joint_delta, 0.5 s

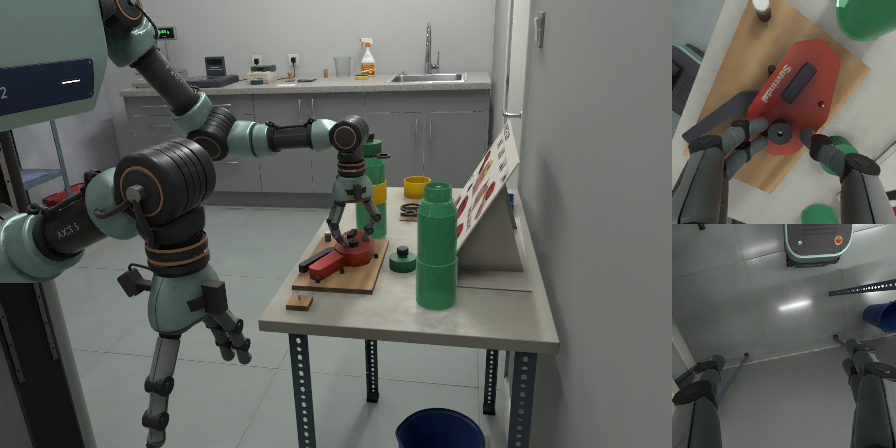R joints 27 0 88 0 -115 -90, 544 -237 163, 0 0 -100, 0 100 0, 126, tips 0 -75 146, 12 74 147, -12 74 147. L joints 12 30 82 29 -95 -145, 476 434 66, 0 0 -100, 78 62 1, 34, tips 0 26 146, 12 -26 146, -12 -26 147. Torso joints 835. Base. Camera 884 -638 536, -36 86 -36, 93 37 -5

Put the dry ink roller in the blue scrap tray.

L487528544531474569501t500500500i500499499m500500500 B500500500
